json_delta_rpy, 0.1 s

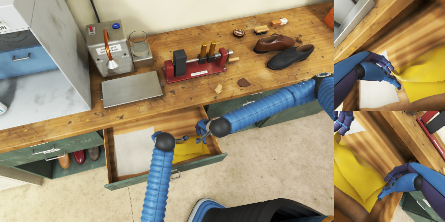R 438 -353 773, -14 15 -98, 75 -63 -21, 41, tips 14 14 144, 23 69 143, 6 69 142, -10 70 137. L 585 -204 773, -19 8 -98, -85 49 20, 41, tips 15 -14 144, 23 -70 142, 6 -68 141, -11 -69 138. Camera 393 52 1717, 27 -42 -87, -86 -51 -2

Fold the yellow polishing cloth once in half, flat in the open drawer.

{"left": {"position": {"x": -2.0, "y": 1.7, "z": 0.1}, "rotation": {"roll": 0.2, "pitch": 0.2, "yaw": -0.2}, "grip": 0.34, "index": {"index_x": 0.9, "index_y": 1.0, "index_z": 0.1}, "middle": {"middle_x": 0.1, "middle_y": -0.1, "middle_z": 0.9}}}
